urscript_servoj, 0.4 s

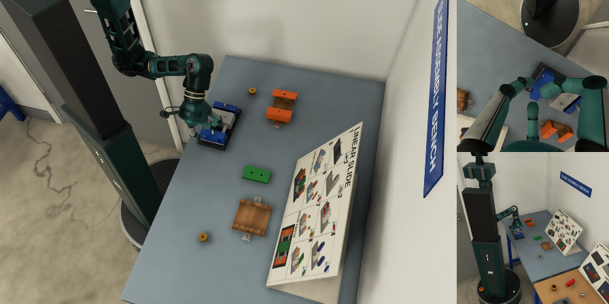R joints 71 -11 124 -41 -104 -109, 89 -242 94, 0 0 -100, 91 42 0, 16, tips 0 -7 155, 18 11 119, -18 10 119. Torso joints 844. Base. Camera -325 -876 1128, 34 42 -84, 70 -71 -6
servoj([1.2379, -0.1924, 2.1577, -0.7204, -1.8095, -1.9025])
rq_move(227)
set_thumb([0.000, -0.007, 0.155])
set_index([0.018, 0.011, 0.119])
set_middle([-0.018, 0.010, 0.119])
set_torso([0.844])
set_base([0.000, 0.000, 0.0000])

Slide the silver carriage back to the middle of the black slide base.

rq_move(5)
set_thumb([0.000, -0.083, 0.153])
set_index([0.071, 0.041, 0.153])
set_middle([-0.071, 0.041, 0.153])
set_base([0.000, 0.000, -0.0005])
